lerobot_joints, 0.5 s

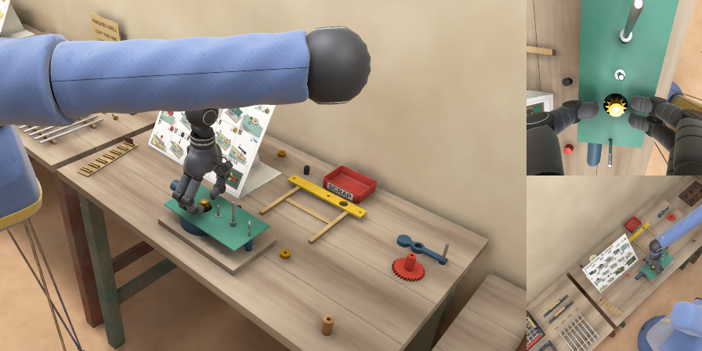R joints 99 42 -118 131 -69 -9 -16, 538 -194 77, 0 0 -100, -98 -20 0, 45, tips 0 -34 159, 15 33 160, -15 33 160. Torso joints 758. Base. Camera -59 -1086 889, 55 62 -56, 76 -65 4
{"j1.pos": 98.9, "j2.pos": 41.9, "j3.pos": -118.0, "j4.pos": 131.1, "j5.pos": -69.1, "j6.pos": -9.3, "j7.pos": -15.7, "grip.pos": 29, "thumb_x.pos": 0.0, "thumb_y.pos": -34.4, "thumb_z.pos": 159.1, "index_x.pos": 15.2, "index_y.pos": 32.9, "index_z.pos": 160.1, "middle_x.pos": -15.2, "middle_y.pos": 32.9, "middle_z.pos": 160.0, "t1.pos": 758.2, "forward.pos": 0.0, "left.pos": 0.0, "turn_left.pos": 0.0}

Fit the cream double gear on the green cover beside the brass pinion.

{"j1.pos": 101.4, "j2.pos": 42.5, "j3.pos": -116.4, "j4.pos": 132.7, "j5.pos": -70.8, "j6.pos": -6.3, "j7.pos": -14.4, "grip.pos": 29, "thumb_x.pos": 0.0, "thumb_y.pos": -34.0, "thumb_z.pos": 158.5, "index_x.pos": 15.2, "index_y.pos": 33.1, "index_z.pos": 160.6, "middle_x.pos": -15.2, "middle_y.pos": 32.9, "middle_z.pos": 160.2, "t1.pos": 758.3, "forward.pos": 0.0, "left.pos": 0.0, "turn_left.pos": 0.0}
